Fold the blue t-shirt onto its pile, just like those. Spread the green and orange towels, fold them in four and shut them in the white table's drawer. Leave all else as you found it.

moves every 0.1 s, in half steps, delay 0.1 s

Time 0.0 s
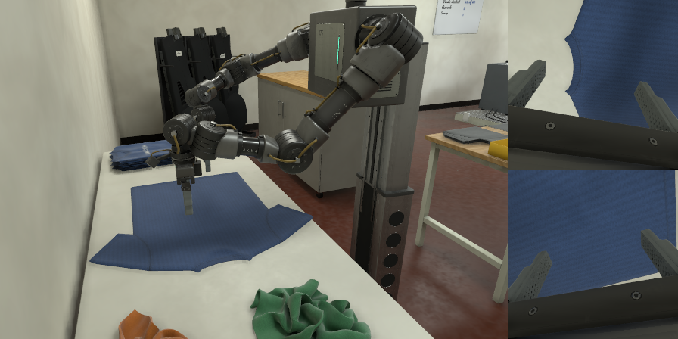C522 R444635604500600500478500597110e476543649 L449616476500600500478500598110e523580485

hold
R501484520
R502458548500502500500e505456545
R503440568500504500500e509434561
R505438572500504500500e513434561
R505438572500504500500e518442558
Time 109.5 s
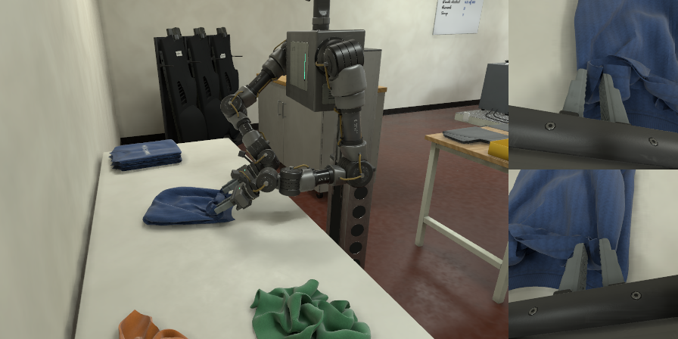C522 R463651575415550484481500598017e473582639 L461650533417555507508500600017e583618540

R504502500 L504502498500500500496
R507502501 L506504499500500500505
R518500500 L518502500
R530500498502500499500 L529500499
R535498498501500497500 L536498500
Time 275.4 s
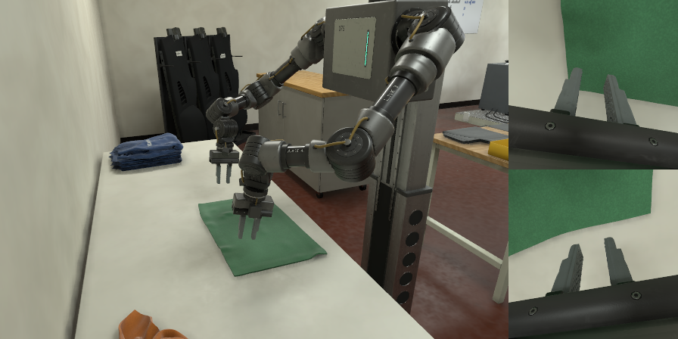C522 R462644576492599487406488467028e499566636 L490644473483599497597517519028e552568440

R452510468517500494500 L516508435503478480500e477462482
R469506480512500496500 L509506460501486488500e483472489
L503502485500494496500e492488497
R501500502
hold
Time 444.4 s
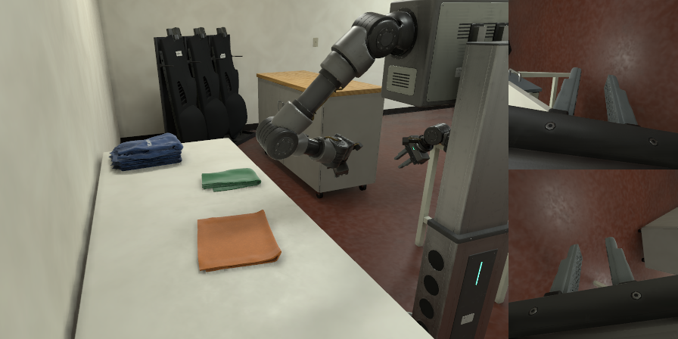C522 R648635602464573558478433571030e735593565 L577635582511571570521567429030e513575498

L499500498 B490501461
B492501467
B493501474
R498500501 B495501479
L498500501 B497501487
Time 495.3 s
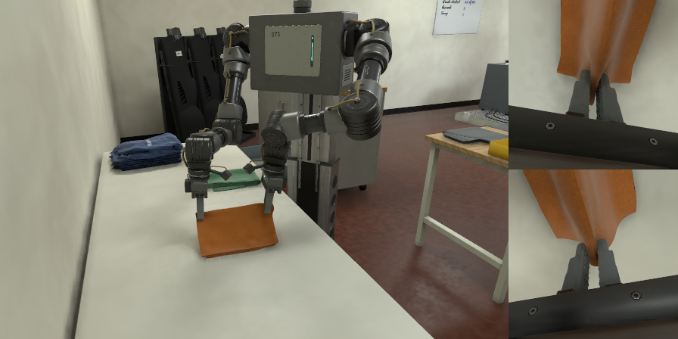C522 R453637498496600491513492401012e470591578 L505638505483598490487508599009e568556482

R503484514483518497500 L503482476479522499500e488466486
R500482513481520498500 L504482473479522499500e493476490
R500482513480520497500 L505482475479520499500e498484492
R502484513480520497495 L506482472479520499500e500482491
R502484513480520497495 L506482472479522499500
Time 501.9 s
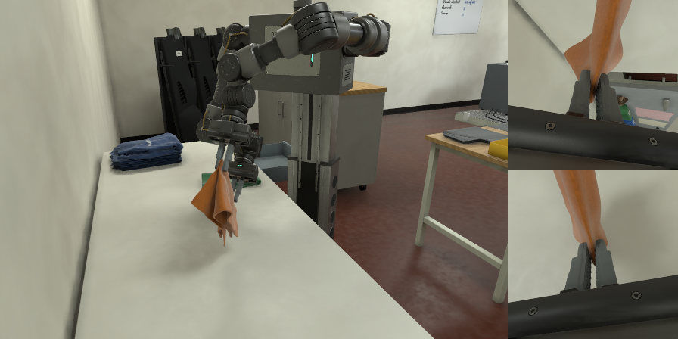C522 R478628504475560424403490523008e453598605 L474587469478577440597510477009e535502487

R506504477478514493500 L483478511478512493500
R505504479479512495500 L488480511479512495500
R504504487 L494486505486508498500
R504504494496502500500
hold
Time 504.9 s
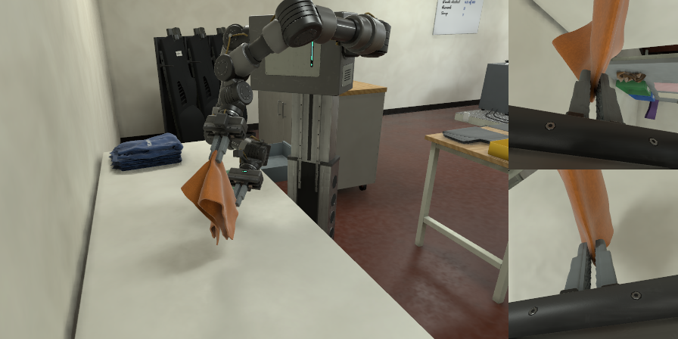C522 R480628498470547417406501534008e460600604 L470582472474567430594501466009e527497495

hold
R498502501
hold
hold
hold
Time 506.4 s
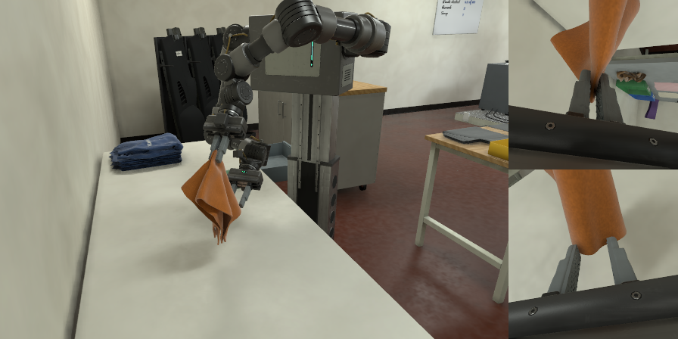C522 R480629499470547417406500534034e460600604 L470582472474567430594500466009e527497496

hold
hold
hold
hold
hold
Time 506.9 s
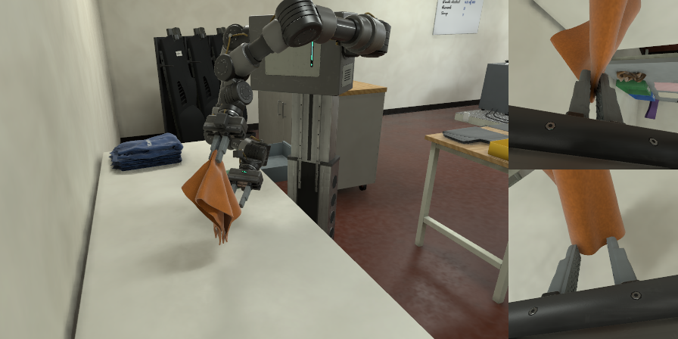C522 R480629499470547417406500534034e460600604 L470582472474567430594500466009e527497495

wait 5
R500500500500500500516
hold
hold
hold
R500498500500500500516
hold
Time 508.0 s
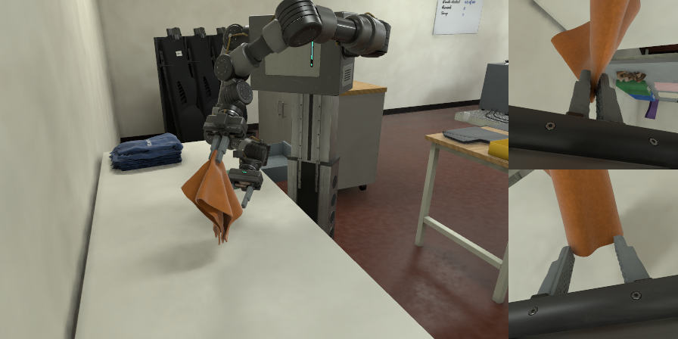C522 R480629499470547417406500534050e460600604 L470582472474567430594500466009e527497495

hold
hold
R500500500500500500516
hold
hold
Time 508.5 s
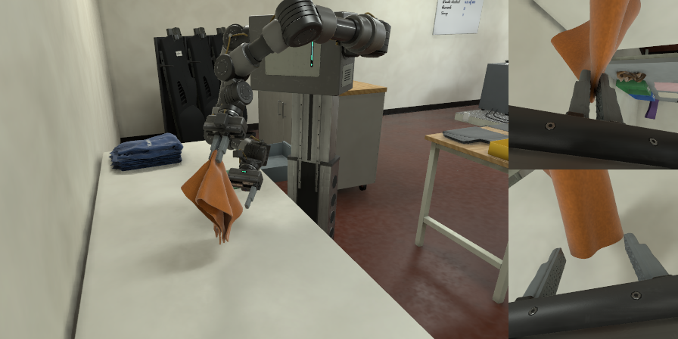C522 R480629499470547417406500534080e460600604 L470582472474567430594500466009e527497495

hold
R501500502500500500516
hold
hold
hold
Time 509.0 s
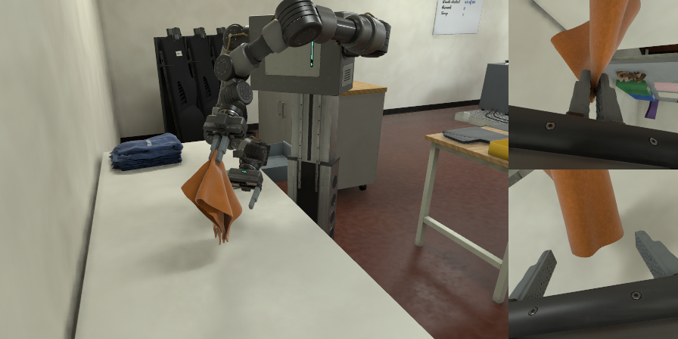C522 R480629499470548417406500534098e460600604 L470582472474567430594500466009e527497495

R499500498
R498500492
R495502487
R494502483
R492502484
R492502484
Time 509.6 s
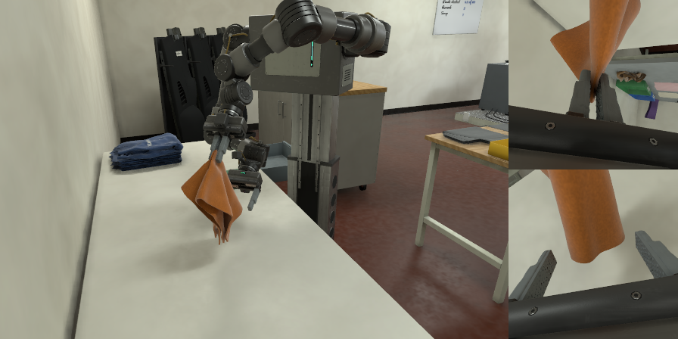C522 R479629496470547417406500534098e460600603 L470582472474567430594500466009e527497495

R493502486
R495500489
hold
hold
hold
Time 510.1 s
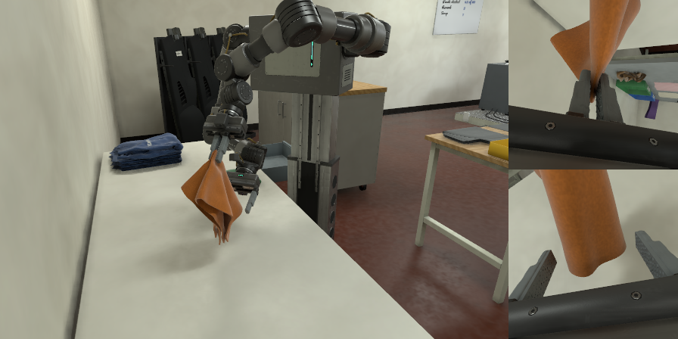C522 R477629493470548417406500534098e459599601 L470582472474567430594500466009e527497495

R501500497501500502490
R500502496501500502480
R499502494
R497502495499500498476
R500502496
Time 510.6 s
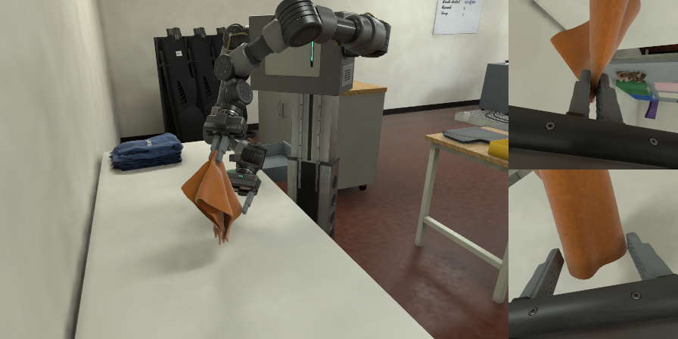C522 R477630492470548417406500534071e459599601 L470582472474567430594500466009e527497495

R498502496500500500493 L500500500499502498500
R500504496
R499504494500500500490
R499504494500500500490
R497504495500500500495
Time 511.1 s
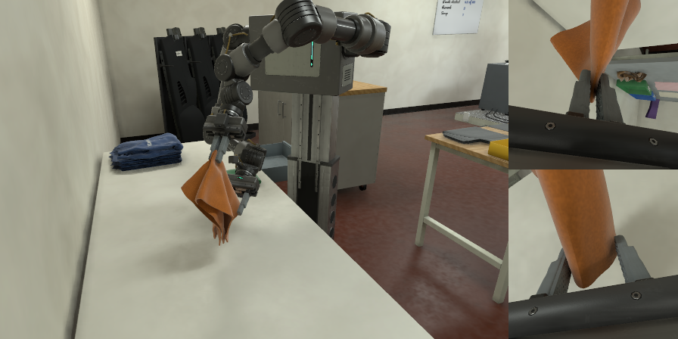C522 R477631491470547417406500534051e460599600 L470582472474567430594500466009e527497495

R497504495e496494493
R496504493500500500490
R496504493500500500492
R496504493500500500490
R498502492
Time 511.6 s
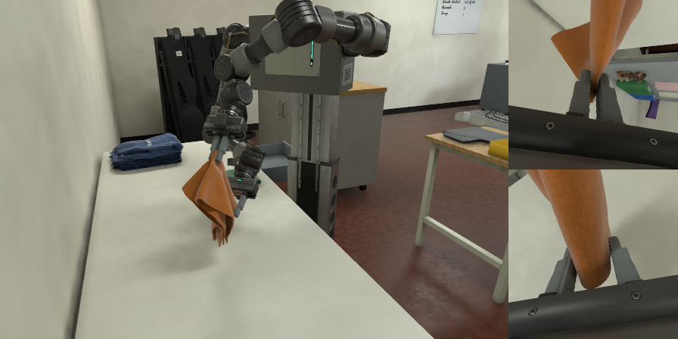C522 R476632489470547417406500534032e459598599 L470582472474567430594500466009e527497495

R499502494500500500494
R497504495
R497504495500500500492
R498502492
R498502492
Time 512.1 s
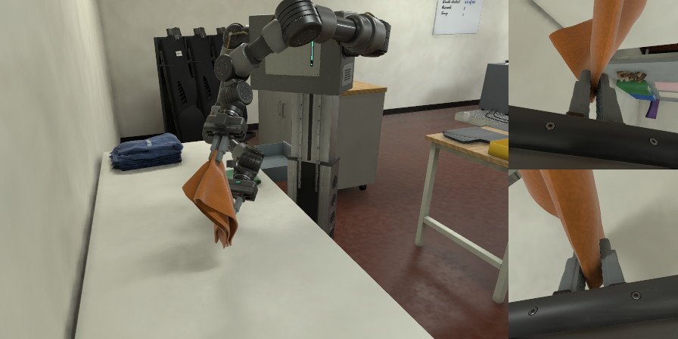C522 R475633487470547417406500534018e459598597 L470582472474567430594500465009e527497496

hold
hold
hold
R500500500500500500505
hold
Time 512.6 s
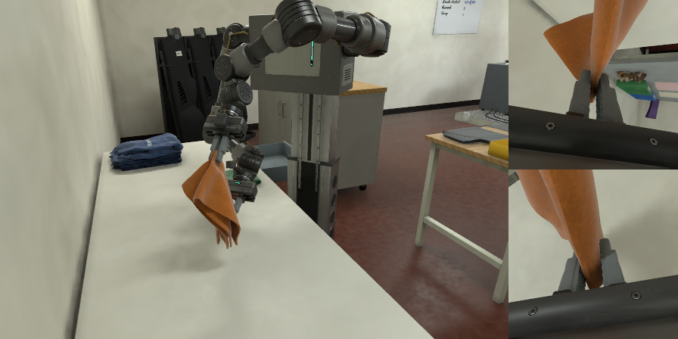C522 R475633486470547417406500534018e460597597 L470582472474567430594500465009e527497495

hold
R500500500500500500496
hold
R501500502
hold
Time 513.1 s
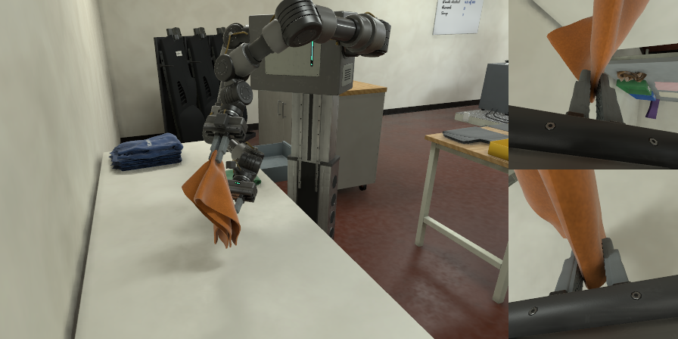C522 R475633486470547417406500534019e460597597 L470582472474567430594500466009e527497495

hold
hold
hold
hold
R500500500500500500504
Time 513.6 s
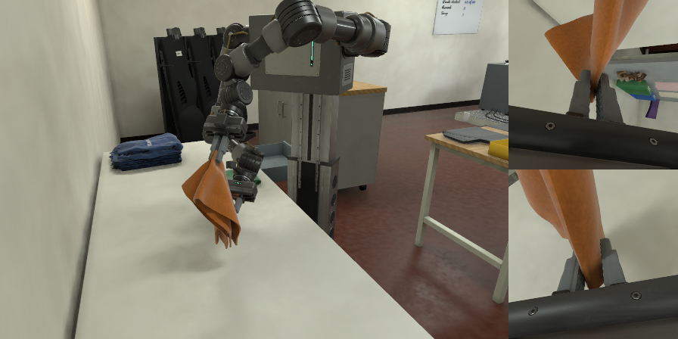C522 R475633486470547417406500534019e460597597 L470582472474567430594500465009e527497495

hold
hold
R500498500500500500490
R500500500500500500490
R500500500500500500490
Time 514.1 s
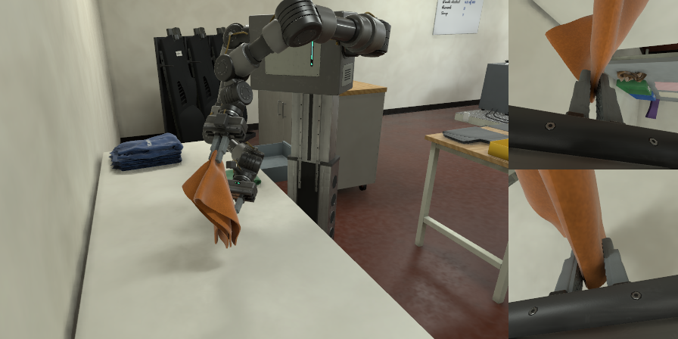C522 R475633486470547417406500534016e460597597 L470582472474567430594500466009e527497495

R500500500500500500493
R502500499500500500493
R502500499500500500495
R501500502500500500495
R501498502500500500495
hold
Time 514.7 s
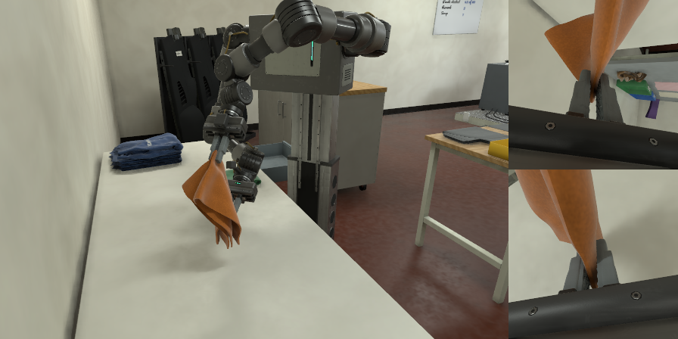C522 R475633486470547417406500534010e460597597 L470582472474567430594500466009e527497495

R500500500
hold
hold
hold
hold
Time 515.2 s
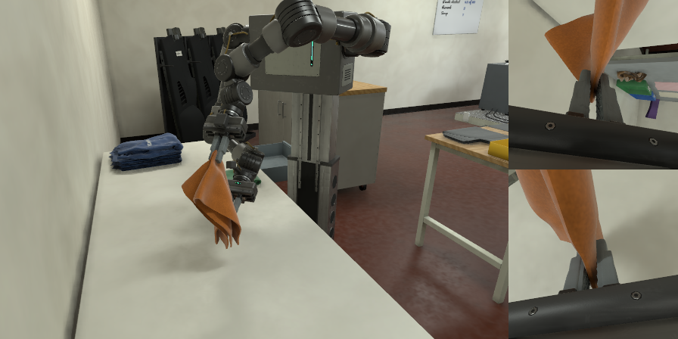C522 R475633486470547417406500534010e460598597 L470582472474567430594500466009e527497495

hold
hold
hold
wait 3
Re492496493
Re471484479
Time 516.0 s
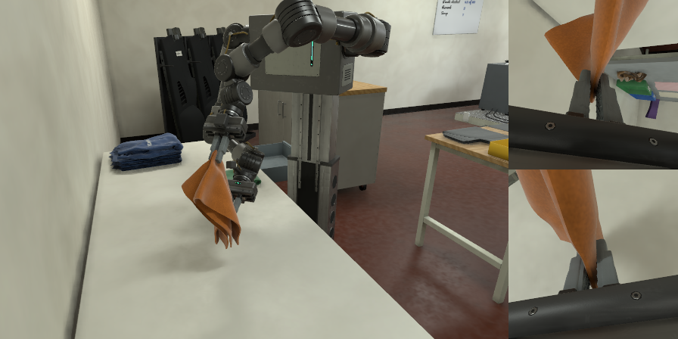C522 R475633486470547417406500534010e460598597 L470582472474567430594500466009e527497495

Re452472464
Re447464453
Re450460449
R500500500e456456448
Re460454448
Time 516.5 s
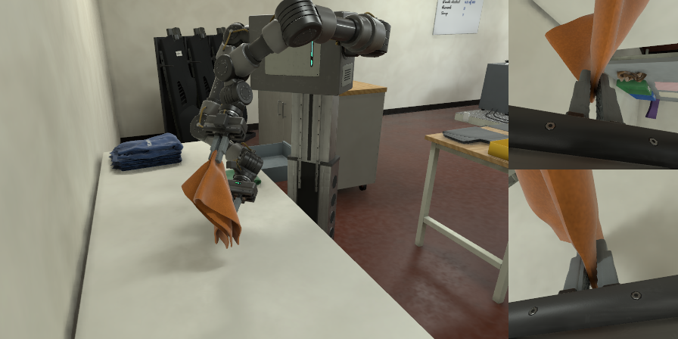C522 R475633486470547417406500534010e449590587 L470582472474567430594500466009e527497496

Re466452447
Re471450447
Re477450447
Re481450449
Re486448451
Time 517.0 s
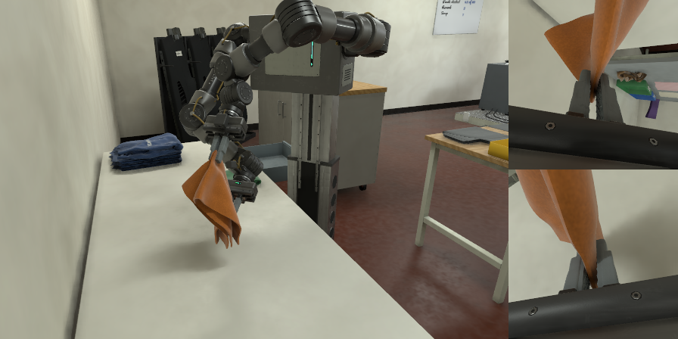C522 R475633486470547417406500534010e441578574 L470582472474567430594500466009e527497496

Re490448454
Re495450455
Re497452459
Re501454462
Re502458465
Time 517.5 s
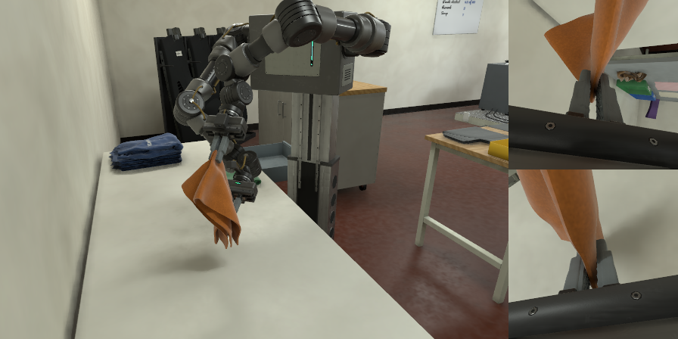C522 R475633486470547417406500534010e439564561 L470582472474567430594500466009e527497496

Re504460469
Re507462470
Re509466473
R503494510e503470480 L501500502502500499500
R509482531504498500500e494472488 L503502501504498500500
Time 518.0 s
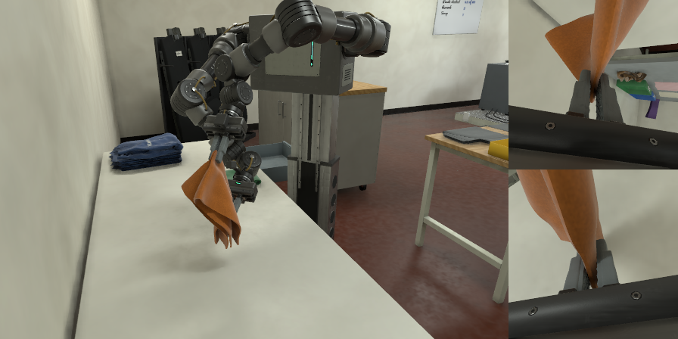C522 R475633486470547417406500534010e441553552 L470582472474567430594500466009e527497496

R517472552505498502500e488470490 L503506501504498500500
R519464560505498502500e486468494 L503506501504498500500
R517464561505498502500 L504506500504498500500
R517466559507496501500 L504506500504498500500
R517468559 L504508500505496502500
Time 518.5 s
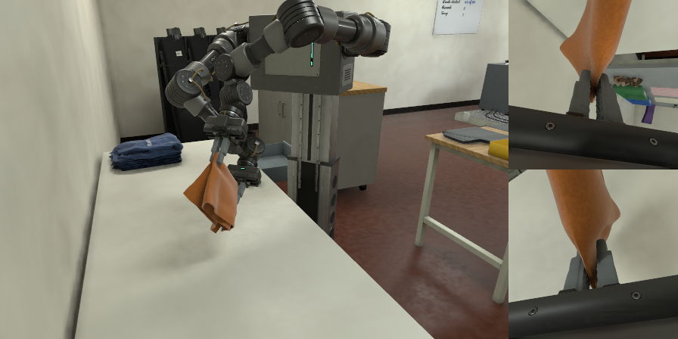C522 R479625500472551419405498532010e439546549 L471584472476570432595502468009e528497494

R517466561505498502500e490484498 L504506498505496502500
R516470553508496503500e475496513 L505508497507496501500
R504482538515490503500 L510510493513492503500
R495492525521486505500 L514512488516486505500
R491494518523484506500 L517514485518484509500
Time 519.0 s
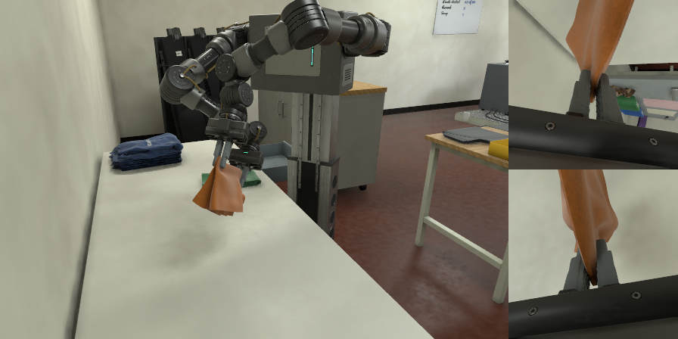C522 R482618512475558423404493526010e432543552 L473587472478576438596506473009e530498492

R492494515523484506500 L519514484519484511500
R492492515522482509500 L522516486519482511500
R491492513519480511500 L524514490519480511500
R488490511518480513500 L527514491517480511500
R484490508519480515500 L529516490518480513500
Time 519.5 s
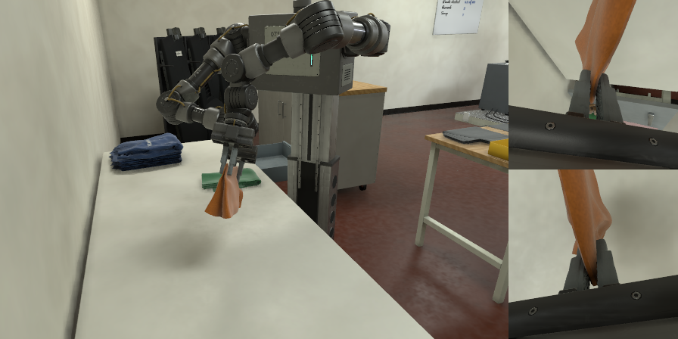C522 R479616515481572433402483510010e420568584 L478591470480584450598517490009e539501484

R479494508519480515500 L528520493517480516500
R476492506518480518500 L526520494517478516500
R476494506518480518500 L528522497514478515500
R475492504516480519500 L528520502515476517500
R474496506516478519500 L530520505515476517500
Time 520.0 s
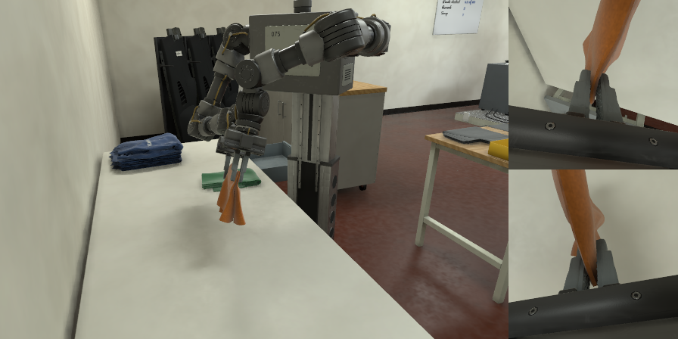C522 R474614517482580443405471488010e442594610 L485597469477588459595530511009e549506477

R475494504517476520500 L530520507515476517500
R479494502516478519500 L529520508514476518500
R478492500517478520500 L531522509512474519500e543524483
R479494499515476521500 L530522510512474519500e541520484
R480494497514474520500 L529522512512474519500
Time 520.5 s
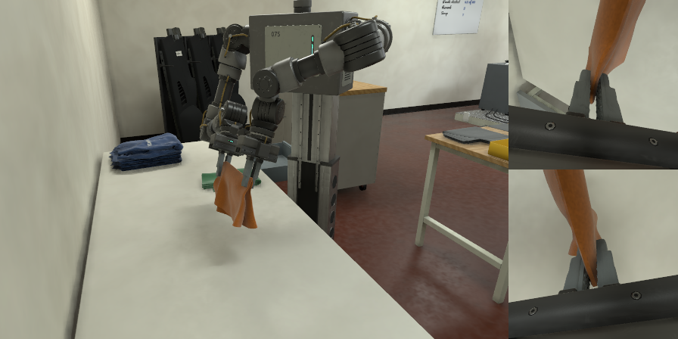C522 R468612517479584451416459465009e453599610 L492602472471589465584541534009e561512472

R479496495512476519500 L528522515512474519500
R483496493512476519500 L528522515510472520500
R483492493513474520500 L527524518510472520500
R485490492511474521500 L524526521510472520500
R484490490511474521500 L523526524509472518500
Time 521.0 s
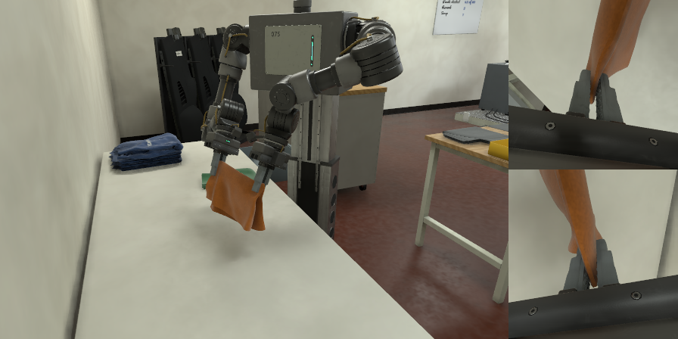C522 R464610515475586455434451443009e455599606 L499608476464587466566549556009e571520469

R486492489510474520500 L524526526509472518500
R487492488510474520500 L523524527509472518500
R490492489508476516500 L518520522508476516500
R495496494505486509500 L511510512505486509500
hold
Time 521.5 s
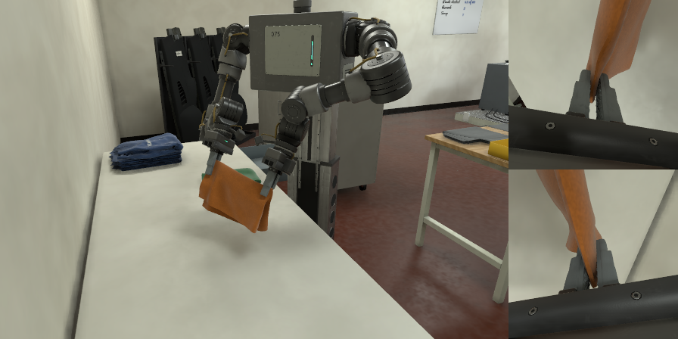C522 R461609513471585456455447428009e453597602 L504613482459584464545553572009e577530469

L500500500500498500500
hold
hold
hold
hold
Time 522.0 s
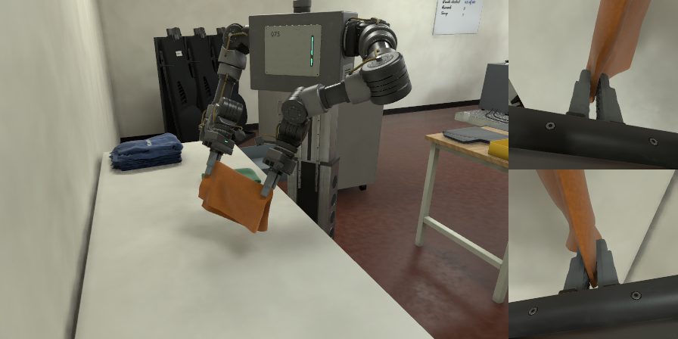C522 R460609512471585456457447427009e453597602 L504614483459584464543553573009e578530469

hold
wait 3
L502500499
hold
hold
R495514494
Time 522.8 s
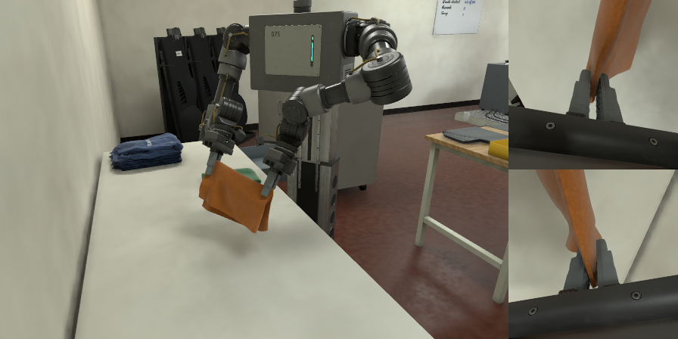C522 R461609512471585456457447427009e453597602 L504614483459584464543553573009e578530469

R490530485
R487536480
R489536479
R489536479
R488534481 L502498499501498502500
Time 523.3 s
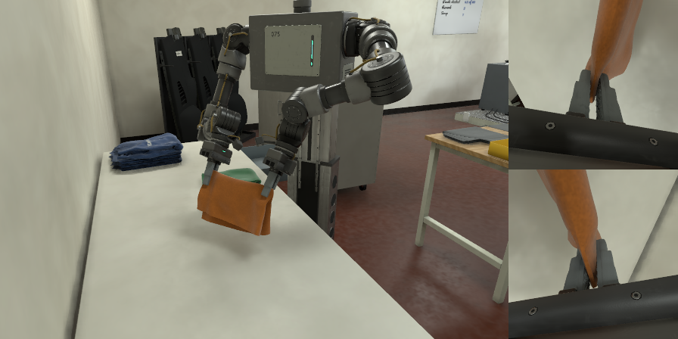C522 R458617508471585456457448427009e452597601 L504614483459584464543553573009e578530469

R493520490
hold
R500500500
R500500500501498502500
hold
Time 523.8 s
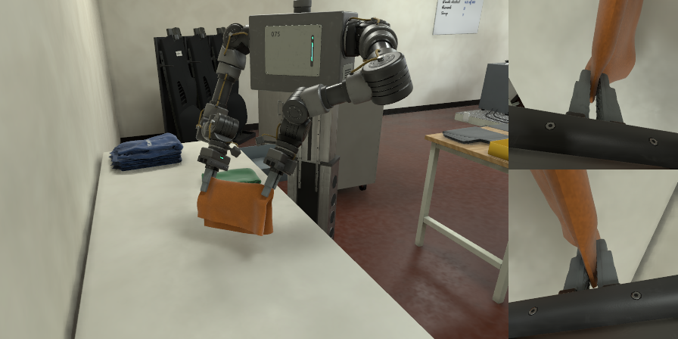C522 R457620506471585456457447427009e451596601 L504614483459584464543553573009e578530469

hold
hold
hold
hold
hold
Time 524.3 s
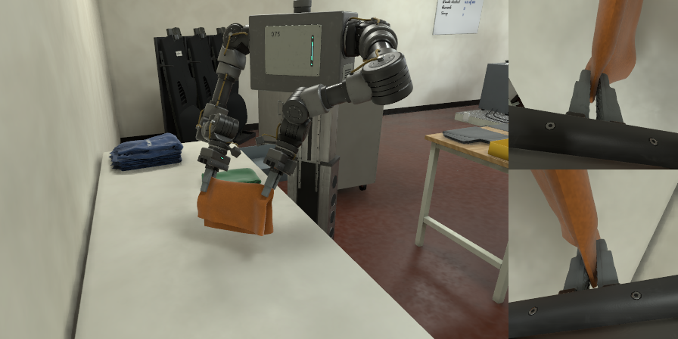C522 R457620506471585456457447426009e451596601 L504614483459584464543553573009e578530469

hold
hold
hold
hold
hold
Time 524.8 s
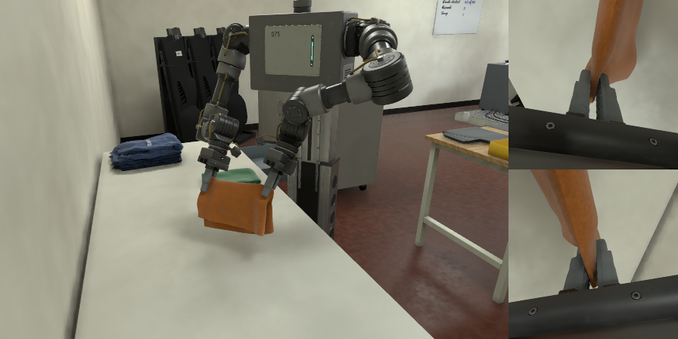C522 R457620506471585456457447426009e451596601 L504614483459584464543553573009e578530469

hold
hold
hold
hold
hold
